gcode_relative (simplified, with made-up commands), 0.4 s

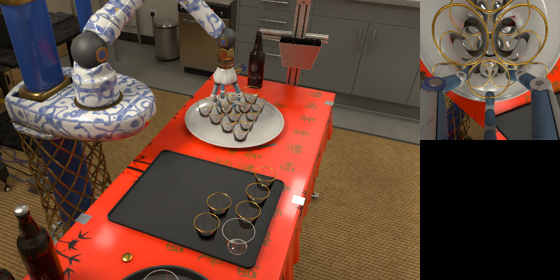R 393 321 122, 0 0 -100, 49 -87 0, 57, tips 0 -45 146, 35 21 146, -21 12 145. Base. Camera 822 -900 865, -30 75 -58, 93 38 1

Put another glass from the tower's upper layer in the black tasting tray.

G91 G1 X5.2 Y-14.1 Z19.3 A0.0 B0.0 C0.0 S41.9
